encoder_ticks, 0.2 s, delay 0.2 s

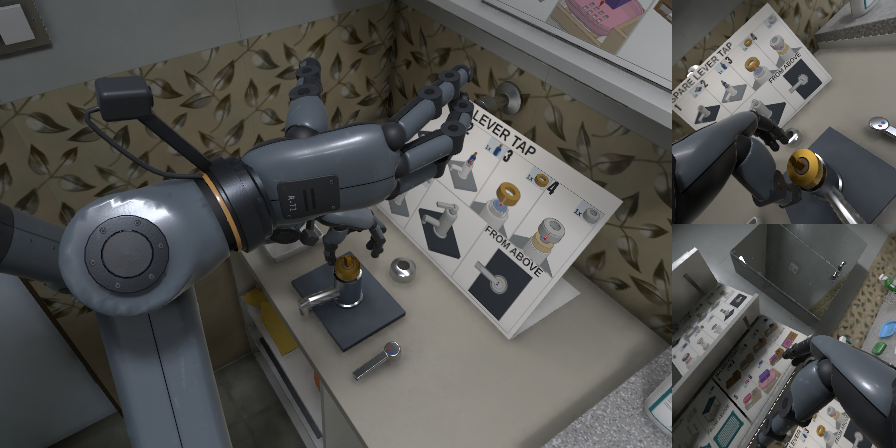R joints 50 14 -39 125 -17 -77 137, 534 79 581, 57 82 7, 82 -57 2, 96, tips 17 -13 122, 29 106 123, 6 107 125, -18 107 121. L joints 10 25 -7 106 14 -76 23, 592 309 104, 1 -1 -100, -99 -11 -1, 61, tips 14 -8 123, 27 -85 125, 6 -85 125, -13 -40 66. Torso joints 698. Camera 409 -247 780, 18 67 -72, 96 -27 0
2613,2203,1603,3467,1858,1177,3611,96,17,-13,122,29,106,123,6,107,125,-18,107,121,2166,2334,1965,3250,2210,1189,2307,61,14,-8,123,27,-85,125,6,-85,125,-13,-40,66,698

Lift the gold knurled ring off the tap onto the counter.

2611,2204,1604,3469,1858,1177,3610,96,17,-13,122,29,106,124,6,107,125,-18,107,121,2137,2320,1947,3311,2182,1159,2328,62,17,-8,123,27,-85,125,6,-86,125,-13,-40,66,698
